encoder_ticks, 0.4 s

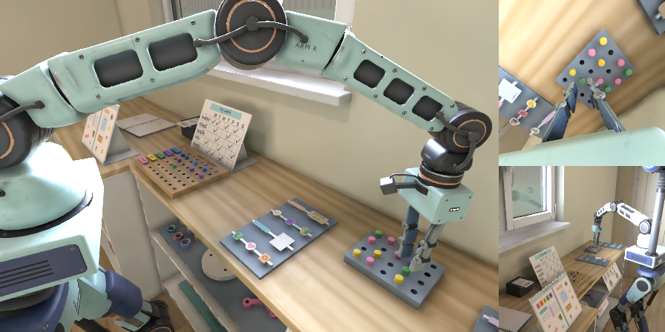R joints 12 69 -16 52 17 61 -13, 665 -211 835, 0 0 -100, 22 98 0, 24. Torso joints 380. Base. Camera 204 -481 1281, 33 82 -48, 92 -38 -2
2182,2831,1871,2635,2239,2745,1897,24,380,0,0,2048

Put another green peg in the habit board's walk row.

2181,2833,1871,2635,2239,2739,1898,24,380,0,0,2048
